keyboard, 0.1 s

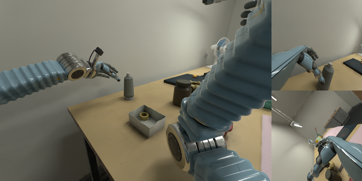R 213 -87 299, -35 -5 94, 94 4 35, 108, tips 16 23 126, 25 155 127, 7 155 127, -11 156 122, -28 156 103. L -102 139 573, 75 59 28, 27 11 -96, 90, tips 16 -36 127, 25 -142 127, 6 -142 127, -11 -143 122, -28 -146 106. Camera 285, 0 36 93, 100 0 0

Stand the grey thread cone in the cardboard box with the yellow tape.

L> d2 w1
